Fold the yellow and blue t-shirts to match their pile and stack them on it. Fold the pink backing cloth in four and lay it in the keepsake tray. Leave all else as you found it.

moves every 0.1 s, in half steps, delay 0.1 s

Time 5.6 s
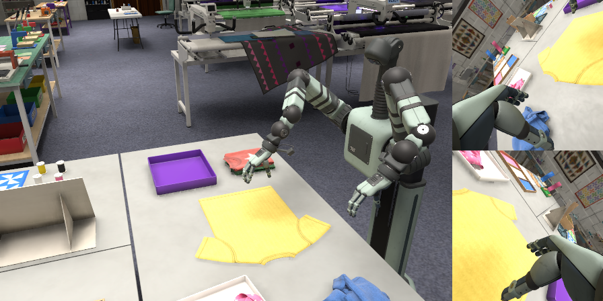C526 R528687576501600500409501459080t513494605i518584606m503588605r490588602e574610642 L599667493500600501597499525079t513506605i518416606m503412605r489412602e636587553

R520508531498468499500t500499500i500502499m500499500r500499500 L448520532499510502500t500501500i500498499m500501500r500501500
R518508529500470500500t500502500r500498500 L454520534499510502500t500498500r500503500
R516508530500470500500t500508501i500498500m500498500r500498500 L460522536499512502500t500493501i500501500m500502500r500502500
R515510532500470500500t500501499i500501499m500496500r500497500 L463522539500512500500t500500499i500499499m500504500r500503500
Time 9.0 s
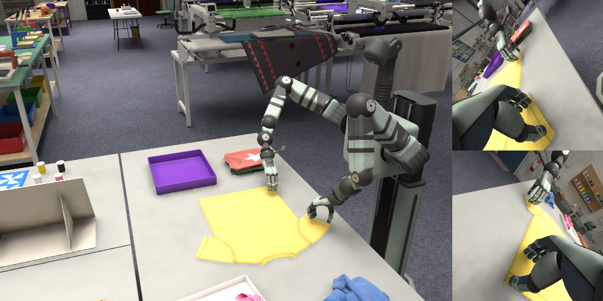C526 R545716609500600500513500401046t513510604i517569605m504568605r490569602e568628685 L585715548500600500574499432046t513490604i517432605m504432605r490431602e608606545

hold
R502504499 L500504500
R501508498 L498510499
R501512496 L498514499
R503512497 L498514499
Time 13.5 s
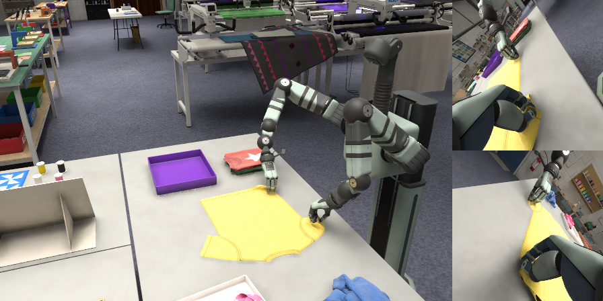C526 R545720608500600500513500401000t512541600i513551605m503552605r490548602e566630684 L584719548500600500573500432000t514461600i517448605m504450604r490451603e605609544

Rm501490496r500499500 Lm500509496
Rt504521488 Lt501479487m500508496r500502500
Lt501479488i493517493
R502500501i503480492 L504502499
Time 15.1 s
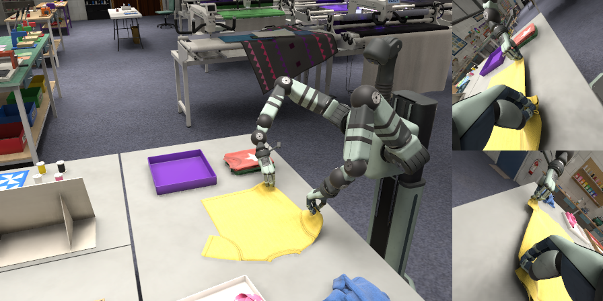C526 R544713608514599505513503401000t514542601i515552605m504551605r490545603e566627681 L581705547514599504573492432000t511456599i518451605m503451605r489457602e612601550

R494486498504500489500 L487474494504500489500
R493486496504500489500 L485474493504500489500e499502498
R491488495503500490500 L483476493503500490500
R491488495503500490500 L482476490503498490500
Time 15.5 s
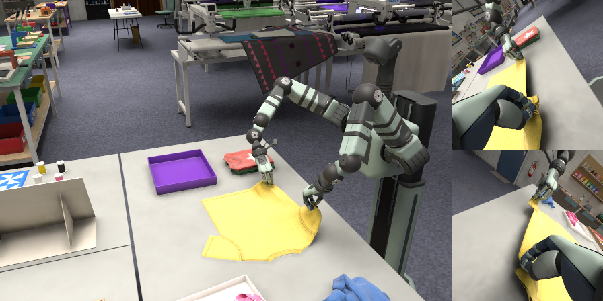C526 R542710608522597507513504401000t514542601i515552605m504551605r490545603e565627678 L578699546522597507572488432000t512456599i518450605m503451605r489457602e614600550

R492488493505500489500 L481478492505498489500
R492490493505500489500 L480480492505500489500
R491492495503500490500 L480482492504500489500
R491492495503502490500 L480482492503500490500
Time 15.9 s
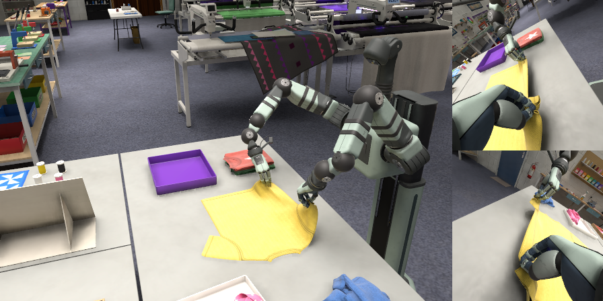C526 R540708606530595510514506401000t514542601i515552605m504551605r490545603e564627674 L573695544530595510571484432000t512456599i518450605m503451605r489457602e614600547

R489492496504500489500 L477482493503500490500
R487492496504500489500 L476482490503500490500
R487492494503500490500 L474484490504500489500
R487492494503500490500 L473486492504500489500
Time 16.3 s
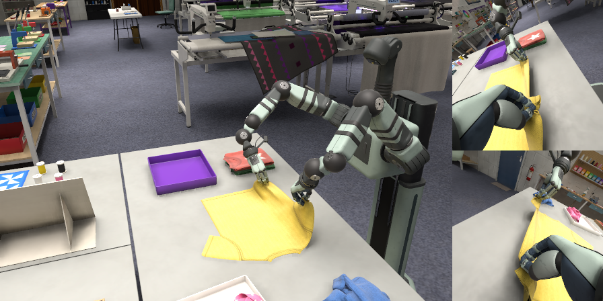C526 R538706606538592512514507401000t514542601i515552605m504551605r490545603e562629670 L568691542538592512570480431000t512456599i518450605m503451605r489457602e612602542

R489494496504500489500 L474490490503500490500
R489496496504500489500 L474494490503500490500
R489496495503500490500 L474496490503500490500
R491498495502500492500 L474496490502500492500
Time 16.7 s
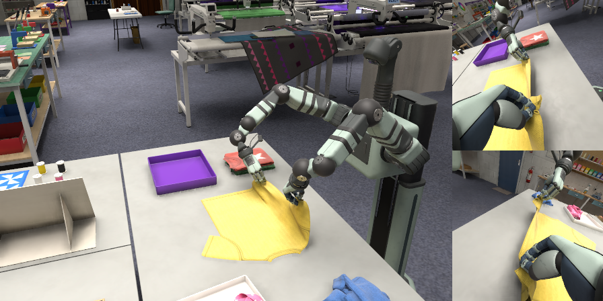C526 R535705605545588514515509401000t514542601i515552605m504551605r490545603e560631665 L561689540545588514568476431000t512456599i518450605m503451605r489457602e610607535

R489498496502500494500 L476496490504500493500
R489500496502500492500 L475498492504500493500
R489500496502500492500 L473498492502500492500
R487500496502500492500 L473498492502500492500
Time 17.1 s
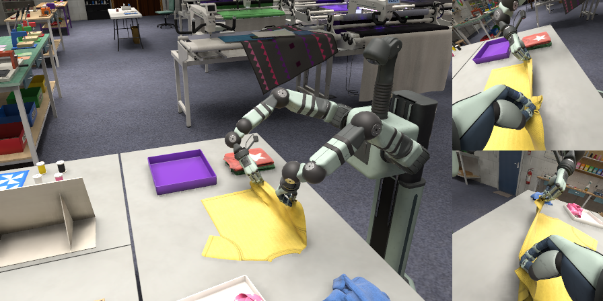C526 R532705603550585516515509402000t514542601i515552605m504551605r490545603e559634660 L555689538550585516566474430000t512456599i518450605m503451605r489457602e607614527

R487500496502500492500 L473498492502500492500
R489500496502500494500 L475500492502500494500
R494498498501500496500 L487500494
hold
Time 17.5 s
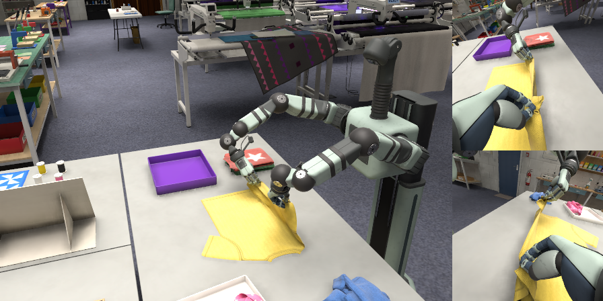C526 R529705602555582517516510402000t514542601i515552605m504551605r490545603e557638655 L549689536555582517565471429000t512456599i518450605m503451605r489457602e604625519

L505496504500500500500
hold
hold
hold
hold
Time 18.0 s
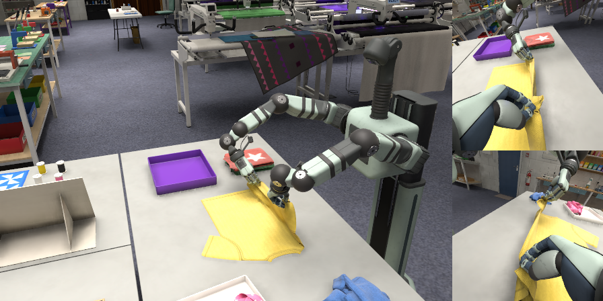C526 R529705603555582517516510402000t514542601i515552605m504551605r490545603e557639654 L549688536555582517565471430000t512456599i518450605m503451605r489457602e604626519

hold
R503500503 L505500504
hold
hold
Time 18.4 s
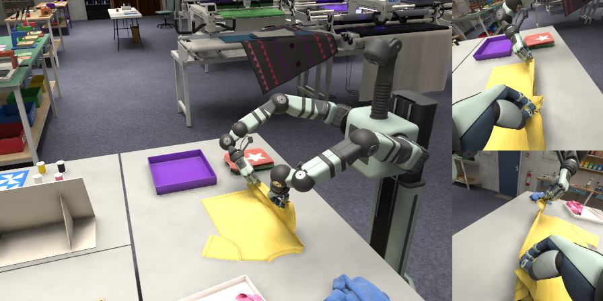C526 R529705603555582517516510402000t514542601i515552605m504551605r490545603e557639654 L549688536555582517565471430000t512456599i518450605m503451605r489457602e604626519

R504498501
hold
hold
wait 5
Re499504502
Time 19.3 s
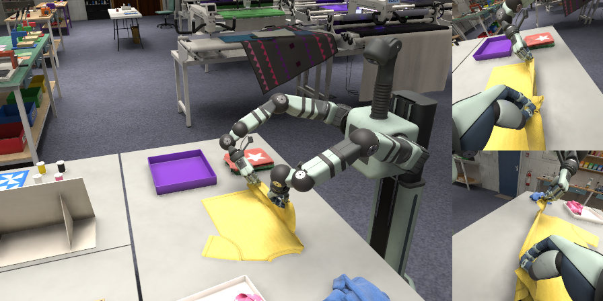C526 R529705603555582517516510402000t514542601i515552605m504551605r490545603e557639654 L549688536555582517565471430000t512456599i518450605m503451605r489457602e604626519

hold
hold
hold
Re497508497
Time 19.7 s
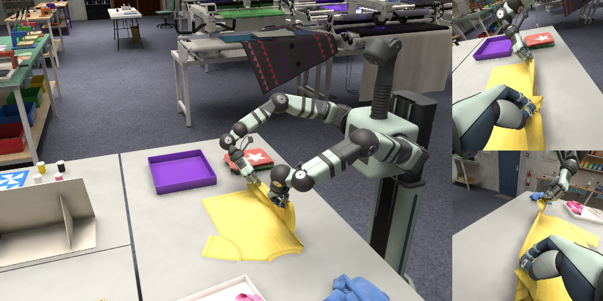C526 R529705603555582517516510402000t514542601i515552605m504551605r490545603e557638655 L549688536555582517565471430000t512456599i518450605m503451605r489457602e604626519

Re495510496
Re492532491
R500500500 L498502501
R496502501501498496500 L487504496501500498500
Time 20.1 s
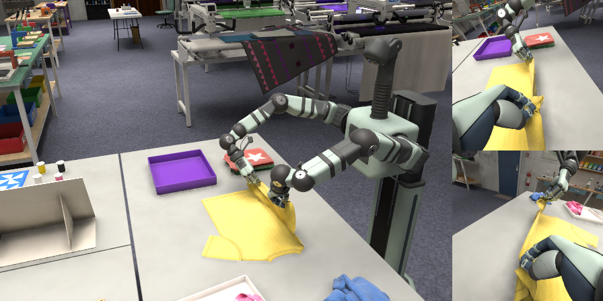C526 R529705602555582517516510402000t514542601i515552605m504551605r490545603e557640655 L549688536555582517565472430000t512456599i518450605m503451605r489457602e604625519

R490504497502500492500 L480506492501500496500
R491504495502500492500 L476508490501500496500
R493504496502500492500 L477508493501500496500
R492504498502500492500 L479510494
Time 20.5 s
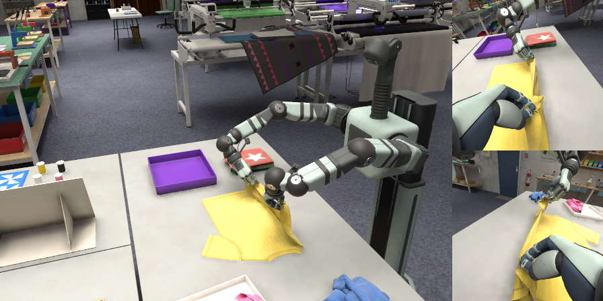C526 R526706602558579519516511402000t514542601i515552605m504551605r490545603e556647652 L545690534557581518564471429000t512456599i518450605m503451605r489457602e601634517

R494504498502500494500 L479512494499500498500
L479514494
L485512495501500498500
hold
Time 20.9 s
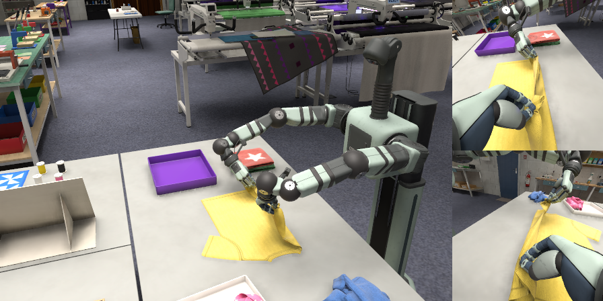C526 R525707601562576520517512402000t514542601i515552605m504551605r490545603e555654649 L539693532558579518564469429000t512456599i518450605m503451605r489457602e598644517

hold
L506498502500500500500
hold
hold
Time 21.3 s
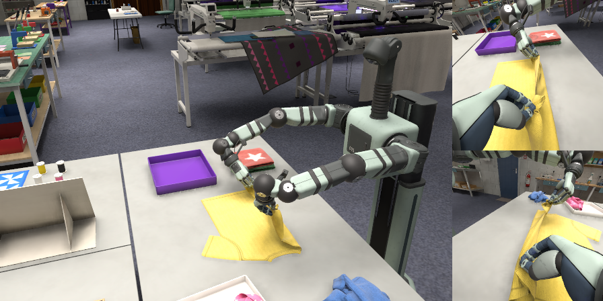C526 R525707601561576520517512402000t514542601i515552605m504551605r490545603e555653649 L538693532559579518563469429000t512456599i518450605m503451605r489457602e597647518

hold
hold
R508498502 L508498502
hold
R504498501500500500500
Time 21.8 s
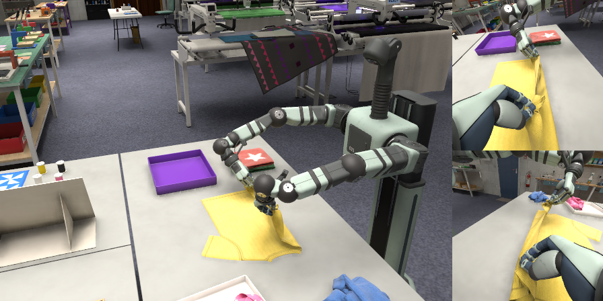C526 R525707601562576520517512402000t514542601i515552605m504551605r490545603e555653649 L538693532559579519563469429000t512456599i518450605m503451605r489457602e597647518

R504498501
hold
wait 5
R506498502 L505498504
R510498503 L509498505 B502500500
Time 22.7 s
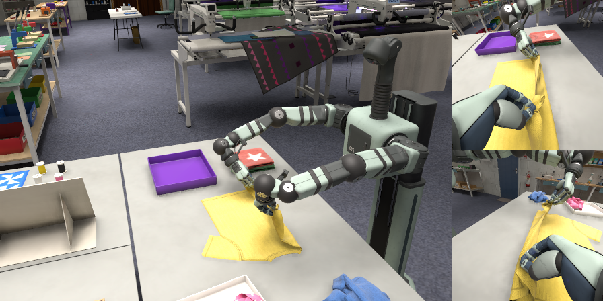C526 R525707601562576520517512402000t514542601i515552605m504551605r490545603e555653649 L538693532559579519563469429000t512456599i518450605m503451605r489457602e597646518

R511498505 L513498504 B504500500
R513500506 L513498504 B506500500
R515500505 L515500505 B507500500
R519498506 L519498506 B508500500
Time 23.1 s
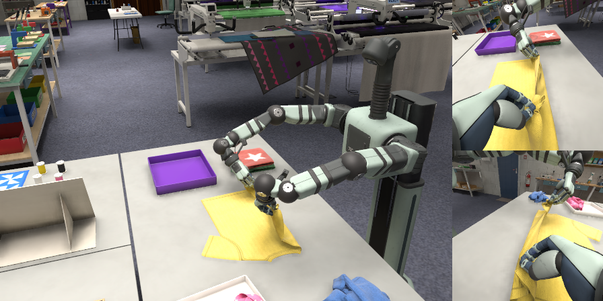C526 R525707601562576520517512402000t514542601i515552605m504551605r490545603e554651651 L538693532559579518563469429000t512456599i518450605m503451605r489457602e596644517

R523498507 L523498507 B509500500
R525498508 L526498510e505486497 B511500500
R527498508 L527500508 B512500500
R527498508 L527500508 B513500500
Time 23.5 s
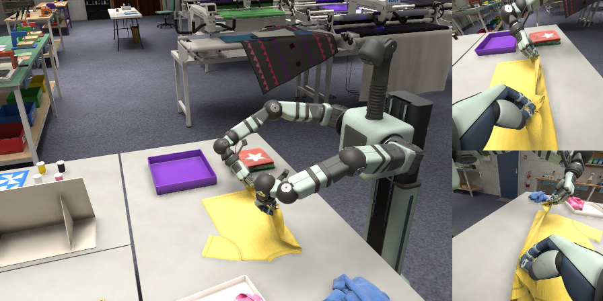C526 R525707602562576520517512402000t514542601i515552605m504551605r490545603e551646652 L539693532559579518564469429000t512456599i518450605m503451605r489457602e594639514

R529498509 L530498511 B514500500
R533498510 L534498512 B515500500
R533500510 L534498511 B515500500
R533500510 L534498511 B515500500
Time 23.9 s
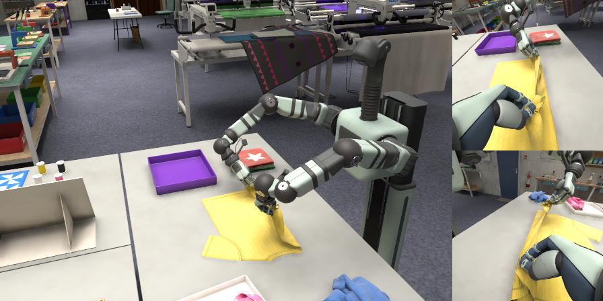C526 R526707601562576520517512402000t514542601i515552605m504551605r490545603e546639653 L539693533559579519563469429000t512456599i518450606m503451605r489457602e590631514

R534498511 L534500511 B516500500
R534498511 L534500511 B517500500
R533498510 L534500511 B517500500
R533498510e506482495 L534498511 B516500500
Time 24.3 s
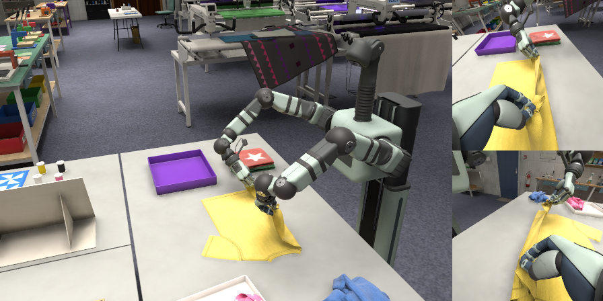C526 R526707602562576520517512402000t514542601i515552605m504551605r490545603e542632653 L539693533559579519563469429000t512456599i518450606m503451605r489457602e585623517

R534498511 L534498511 B516500500
R534498511 L533498510 B515501500
R531498509 L531498509 B515501500
R529500509 L531500509 B514500500
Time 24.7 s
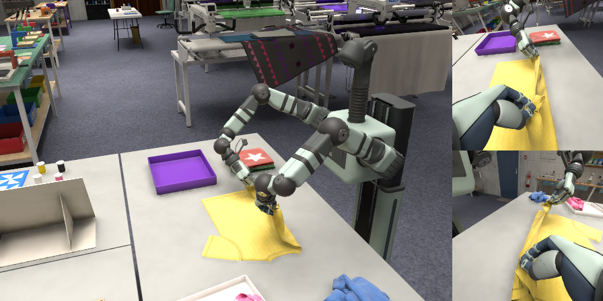C526 R526707602562576520517512402000t514542601i515552605m504551605r490545603e537626650 L539693533559579519563469429000t512456599i518450606m503451605r489457602e580616520

R527500508 L529500509 B514500500
R526500510 L525498508 B513500500
R525498508 L525498508 B511500500
R521498506 L523498507 B510500500
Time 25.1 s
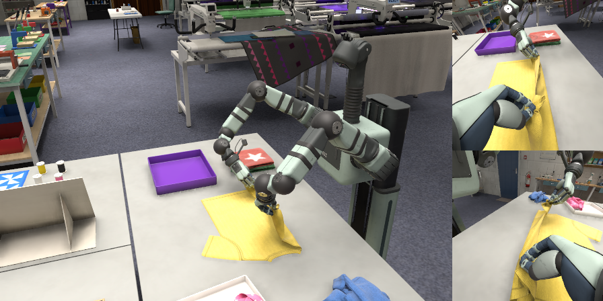C526 R526707602562576520517512402000t514542601i515552605m504551605r490545603e534622648 L539693532559579519564469429000t512456599i518450606m503451605r489457602e576612523

R519498506 L521498506 B509500500
R517498505 L515498505 B507500500
R513498504 L511500504 B506500500
R511498504 L511500504 B505500500
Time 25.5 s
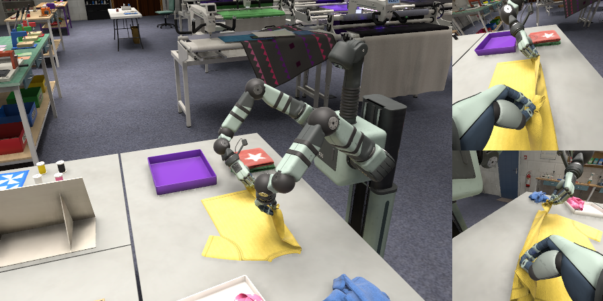C526 R526707602562576520517512402000t514542601i515552605m504551605r490545603e531619646 L539693533559579519563469429000t512456599i518450606m503451605r489457602e573609524

R508500502 L510500503
B501500500
R504498501
hold
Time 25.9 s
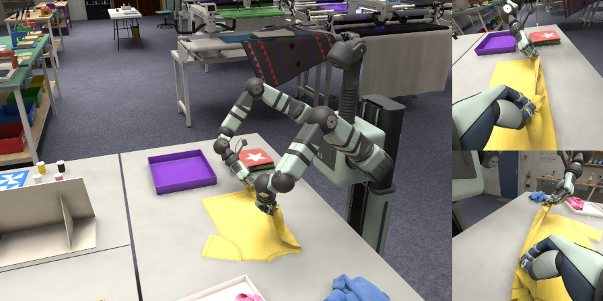C526 R526707602562576520517512402000t514542601i515552605m504551605r490545603e531619646 L539693533559579518563469429000t512456599i518450606m503451605r489457602e572609525

hold
hold
R496504499501500498500 L493506496
R489508495502500494500 L485514493501500498500
R487510494502500492500 L481518492
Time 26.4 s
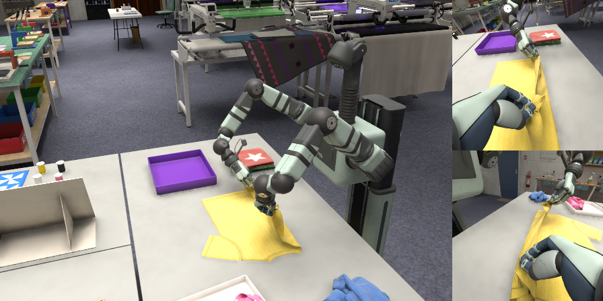C526 R525707601563575520517512402000t514542601i515552605m504551605r490545603e530619646 L538694532559579518563469429000t512456599i518450606m503451605r489457602e572610524

R487508494502500492500 L481516492
R491508495502500494500 L483516493501500498500
R492508498502500494500 L485516495
R492508498502500492500 L487518496
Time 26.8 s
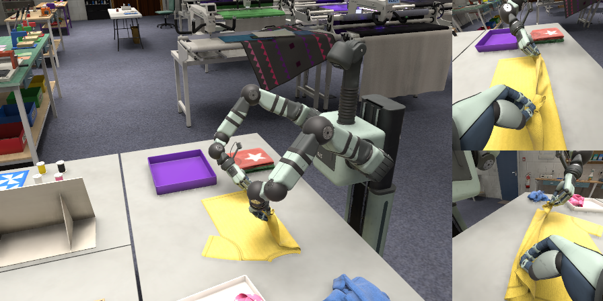C526 R522709600567572521518513402000t514542601i515552605m504551605r490545603e527625646 L533698530560577519563468429000t512456599i518450606m503451605r489457602e569615520

R490508497502500492500 L487520494
R492508498502500494500 L487520494501498498500
R496508499502500494500 L489518495
R496508499 L493518496500500500500
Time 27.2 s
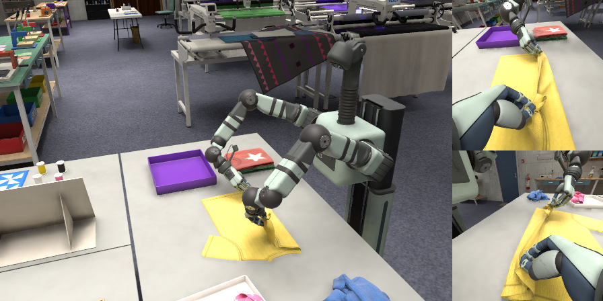C526 R520711599570568522518513403000t514542601i515552605m504551605r490545603e524631647 L530703529561577520563468429000t512456599i518450606m503451605r489457602e566620517

R496508499501500498500 L493520496
R499508498501500498500 L493520496499500502500
R497508497501500498500 L493520496499500504500
R496508499501498498500 L494520498
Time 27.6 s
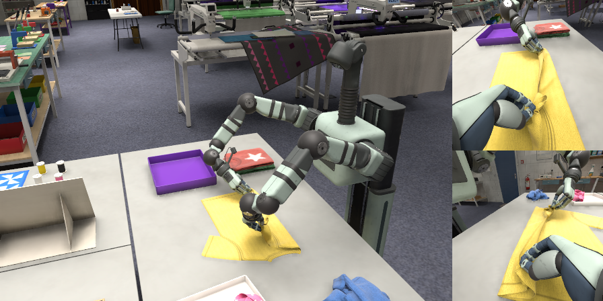C526 R519713599572566523519514403000t514542601i515552605m504551605r490545603e523635647 L528707528561577519563468429000t512456599i518450606m503451605r489457602e565625516

R498508499501500498500 L494522498499500502500
R500506500501500498500 L494522498499500502500
R502506501501500498500 L496522499499500502500
R502504501501500498500 L498512499499500502500
